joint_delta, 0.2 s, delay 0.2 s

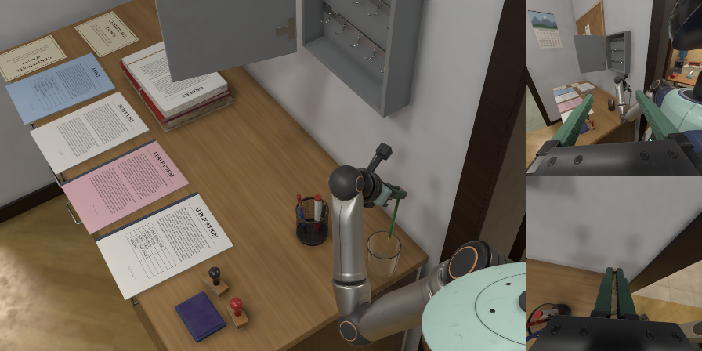R joints 39 -4 42 124 94 107 30, 202 -527 1047, -45 -56 -70, -78 62 1, 7. L joints 56 28 14 133 -67 86 14, 270 111 1348, 12 -99 -7, -99 -13 5, 80. Torso joints 383. Camera 221 444 2206, 18 -63 -75, -97 -22 -6

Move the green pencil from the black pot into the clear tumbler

R396490511486595505604497 L501500500499500500500500
